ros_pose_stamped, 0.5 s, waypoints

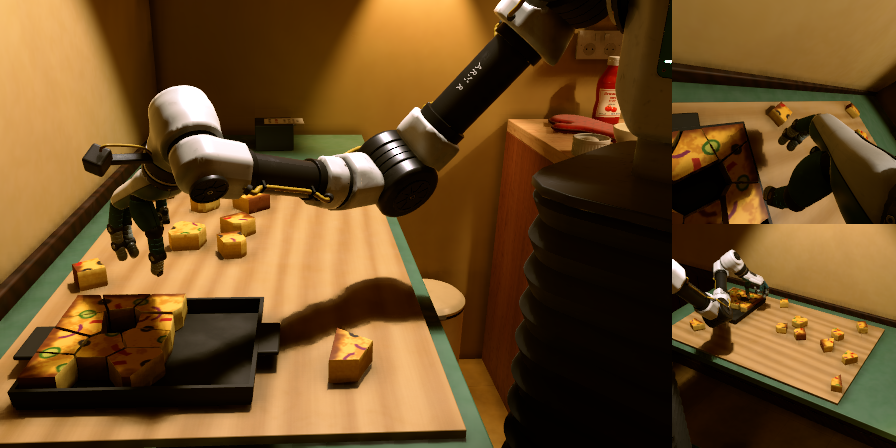R 443 -529 96, 0 -1 -100, 7 -100 1, 58, tips 15 11 125, 24 83 126, 6 83 126, -10 40 66, -21 40 59. Base. Camera 778 207 439, -64 -68 -36, -73 68 1
pose: {position: {x: 0.4434, y: -0.5292, z: 0.0962}, orientation: {x: 0.999, y: 0.034, z: 0.000, w: 0.003}}
gripper: {position: 0.0578}
thumb: {thumb_x: 0.0154, thumb_y: 0.0105, thumb_z: 0.1249}
index: {index_x: 0.0241, index_y: 0.0833, index_z: 0.1256}
middle: {middle_x: 0.0062, middle_y: 0.0833, middle_z: 0.1258}
ring: {ring_x: -0.0099, ring_y: 0.0403, ring_z: 0.0660}
little: {little_x: -0.0211, little_y: 0.0396, little_z: 0.0591}
base: {forward: 0.0000, left: 0.0000, turn_left: 0.000}

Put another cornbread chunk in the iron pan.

pose: {position: {x: 0.4457, y: -0.5289, z: 0.0952}, orientation: {x: 0.999, y: 0.034, z: 0.000, w: 0.003}}
gripper: {position: 0.0579}
thumb: {thumb_x: 0.0153, thumb_y: 0.0101, thumb_z: 0.1249}
index: {index_x: 0.0241, index_y: 0.0835, index_z: 0.1256}
ring: {ring_x: -0.0099, ring_y: 0.0403, ring_z: 0.0657}
little: {little_x: -0.0217, little_y: 0.0396, little_z: 0.0586}
base: {forward: -0.0014, left: -0.0015, turn_left: -0.003}
